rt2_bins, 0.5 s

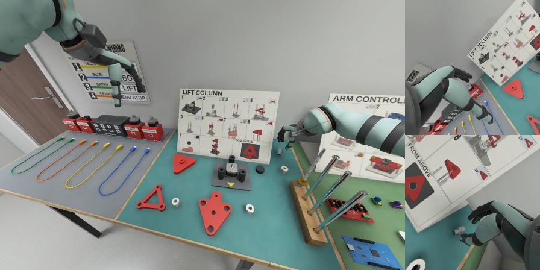R 685 -203 77, 0 0 -100, 97 26 0, 35, tips 13 16 105, 20 63 105, 5 63 105. L 484 284 343, 0 0 -100, -100 0 0, 81, tips 13 10 103, 18 -89 104, 3 -90 105. Base. Camera 191 21 464, 77 20 -60, 22 -97 -5

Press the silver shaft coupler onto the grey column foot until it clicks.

0 131 128 114 128 126 130 144 128 128 128 128 128 128 128 128 128 128 128 128 128 128 128 0 128 128 128 128 128 128 128 128 128 128 128 128
